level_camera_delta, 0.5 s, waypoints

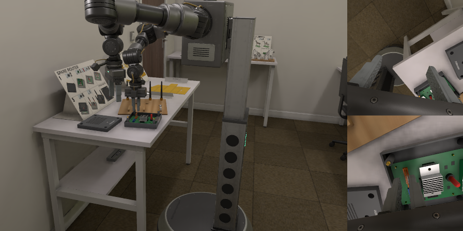R -193 529 1561, 0 100 0, 99 0 -12, 14. L -239 358 1219, -1 100 0, -48 0 88, 80. Base. Camera 596, 1 34 94, 100 -2 0

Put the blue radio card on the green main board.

R476479698500485500508 L500500501 B500500500
